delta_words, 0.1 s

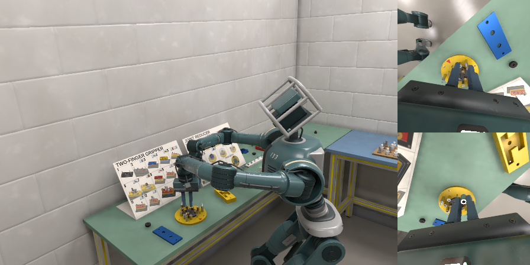R -51 743 1405, 2 99 -13, 100 -1 3, 13. L -96 741 1236, 0 100 0, -100 0 9, 19. Base. Camera 861, -2 31 95, 100 6 0

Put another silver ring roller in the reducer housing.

R left 24 down 16 near 30 ccw 2 close 13 L right 0 B500500500
